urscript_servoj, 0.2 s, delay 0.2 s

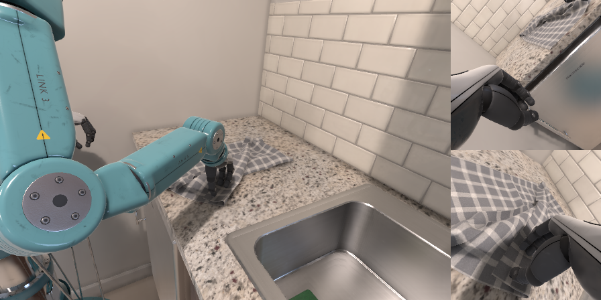R joints -34 26 29 118 37 -55 -2, 272 -455 934, 0 0 -100, 99 -16 0, 35, tips 15 22 124, 21 72 126, 4 72 125. L joints 2 27 -45 124 15 -56 6, 308 31 956, 12 -13 -98, -66 73 -18, 10, tips 15 -34 124, 21 -59 125, 4 -60 125. Torso joints 470. Camera -243 -619 1324, 85 25 -46, 30 -95 5
servoj([-0.5970, 0.4471, 0.5124, 2.0603, 0.6542, -0.9672, -0.0358]) # right
rq_move(163) # right
set_thumb([0.015, 0.022, 0.124]) # right
set_index([0.021, 0.072, 0.126]) # right
set_middle([0.004, 0.072, 0.125]) # right
servoj([0.0376, 0.4728, -0.7915, 2.1568, 0.2596, -0.9778, 0.1068]) # left
rq_move(229) # left
set_thumb([0.015, -0.034, 0.124]) # left
set_index([0.021, -0.059, 0.125]) # left
set_middle([0.004, -0.060, 0.125]) # left
set_torso([0.470])

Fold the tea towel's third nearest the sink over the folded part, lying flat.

servoj([-0.5949, 0.4445, 0.5072, 2.0492, 0.6525, -0.9577, -0.0412]) # right
set_index([0.021, 0.071, 0.126]) # right
